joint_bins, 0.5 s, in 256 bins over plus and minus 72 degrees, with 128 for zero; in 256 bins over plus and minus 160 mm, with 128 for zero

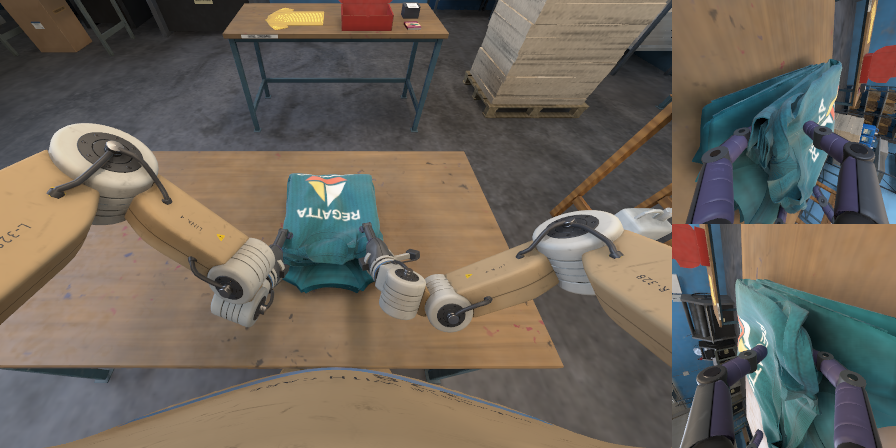R joints 60 17 -124 104 44 -74 -107, 433 -73 99, 80 17 -57, -56 -11 -82, 38, tips 0 -28 146, 0 27 146. L joints 82 3 -134 112 -61 -75 12, 410 118 101, 78 -15 -61, 60 -12 79, 42, tips 0 31 146, 0 -28 147. Torso joints 585. Base. Head 0 54. Camera 90 -1 645, 59 0 -81, 0 -100 0

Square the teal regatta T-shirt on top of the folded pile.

145 116 97 146 152 110 136 73 128 128 128 128 128 128 82 162 193 144 101 111 85 81 128 127 128 128 128 128 128 128 128 128 128 128
